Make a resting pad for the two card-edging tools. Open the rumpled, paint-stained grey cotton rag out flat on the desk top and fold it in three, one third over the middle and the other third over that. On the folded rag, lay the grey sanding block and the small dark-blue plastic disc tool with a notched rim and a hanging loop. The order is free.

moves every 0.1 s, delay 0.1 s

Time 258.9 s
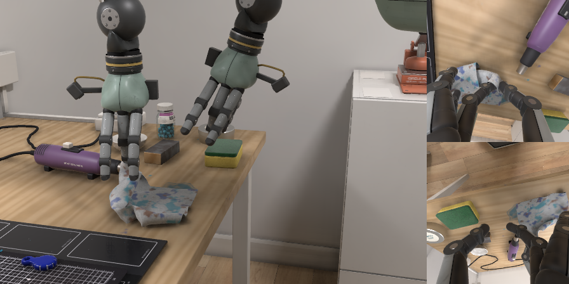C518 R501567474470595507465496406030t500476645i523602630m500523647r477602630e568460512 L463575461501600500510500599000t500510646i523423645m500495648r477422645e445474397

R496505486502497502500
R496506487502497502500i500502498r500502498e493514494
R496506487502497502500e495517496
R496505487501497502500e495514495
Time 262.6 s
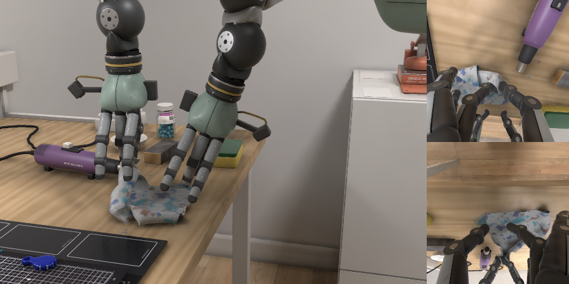C518 R490582456466594507482500402030t500476645i523601631m500523647r477601631e562489503 L463574461501600500517500598000t500510646i523423645m500495648r477422645e445473397

R499508498e502513496
R499508499e502513497
R500508499e502513498
R501506499e502511498
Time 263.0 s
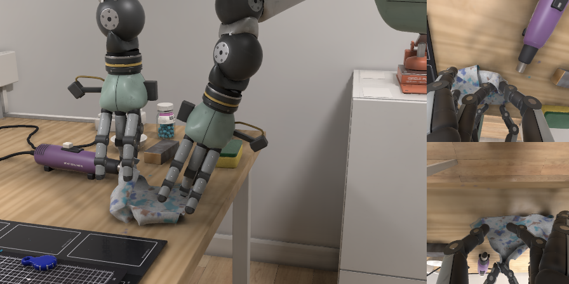C518 R489586456466594507482500402030t500476645i523601631m500523647r477601631e563495501 L463575461501600500517500598000t500510646i523423645m500495648r477422645e445473397

R501502499e501506499
hold
hold
R501499500
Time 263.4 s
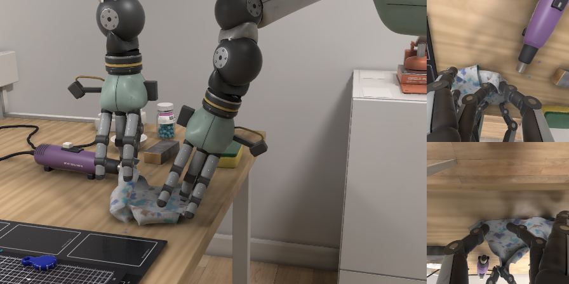C518 R489587456465594507482500402030t500476645i523601631m500523647r477601631e563496501 L463574461501600500517500598000t500510646i523423645m500495648r477422645e445473397

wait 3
R501501500
R501502500
R501502499
R501502499
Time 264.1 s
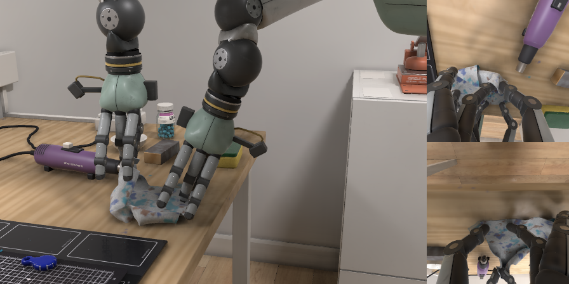C518 R489587456465594507482501402030t500476645i523601631m500523647r477601631e563497501 L463574461501600500517500598000t500510646i523423645m500495648r477422645e445473397

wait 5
Rt500500499
hold
hold
hold
